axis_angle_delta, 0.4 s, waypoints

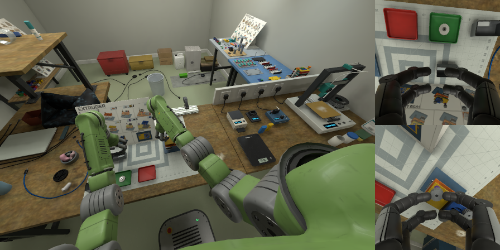R 571 -32 110, -9 -6 -99, 56 -83 0, 18, tips 18 -18 131, 18 16 131, -18 9 128, -18 -9 128. L 538 249 137, 0 0 -100, 2 100 0, 22, tips 18 19 131, 18 -19 130, -18 -19 130, -18 18 130. Base. Camera 107 -21 777, 60 -19 -78, -29 -96 0

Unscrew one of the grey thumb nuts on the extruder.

right position: -0.2 0.3 -0.2; rotation: 0.00 0.00 -1.00 8.4; gripper: 1.7; thumb: 0.0 -0.1 0.0; index: 0.0 0.1 0.0; middle: 0.0 0.0 0.0; ring: 0.0 0.0 0.0
left position: 0.0 0.0 0.0; rotation: 0.19 -0.26 -0.95 0.2; gripper: 2.2; thumb: 0.0 0.0 -0.1; index: 0.0 0.0 0.0; middle: 0.0 0.0 0.0; ring: 0.0 0.0 0.0
base: 0.0 0.0 0.0
